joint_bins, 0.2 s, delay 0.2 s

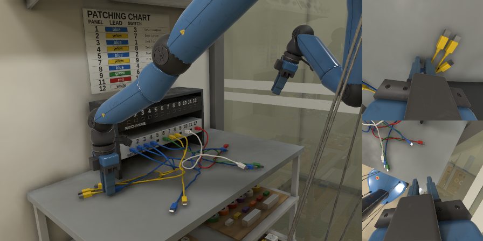R joints 33 -8 136 17 -111 -61, 385 -340 263, 39 8 -92, 57 -81 17, 24. L joints 11 43 19 0 -62 70, 609 318 19, 0 -1 -100, 99 -15 0, 16. Torso joints 799. Base. Camera -139 761 437, 67 -70 -24, -73 -69 -4

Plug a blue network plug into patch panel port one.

128 129 128 128 127 129 64 128 120 151 128 113 128 43 118 128 128 128
